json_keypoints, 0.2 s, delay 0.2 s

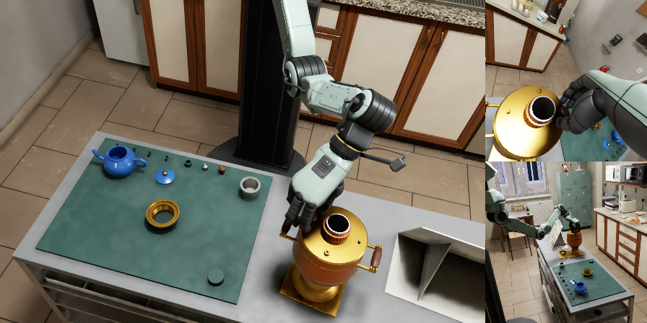R 721 302 281, 2 0 -100, 83 -56 1, 32, tips 19 31 149, 31 81 150, 8 82 150, -13 48 79. Base. Camera 1274 298 1093, -61 -18 -77, -33 94 4
{"arm": {"points": [719.5, 302.2, 400.9, 699.9, 316.8, 280.6, 742.8, 287.9, 281.3], "thumb": [19.4, 30.7, 149.0], "index": [31.1, 81.5, 150.2], "middle": [8.3, 81.6, 150.2], "ring": [-13.3, 48.5, 79.5]}, "base": [0.0, 0.0, 0.000]}

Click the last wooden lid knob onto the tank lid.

{"arm": {"points": [717.1, 295.7, 415.5, 697.3, 310.3, 295.2, 740.6, 281.4, 295.8], "thumb": [19.2, 30.9, 149.0], "index": [31.2, 82.3, 150.7], "middle": [8.3, 81.7, 150.3], "ring": [-13.3, 48.5, 79.6]}}
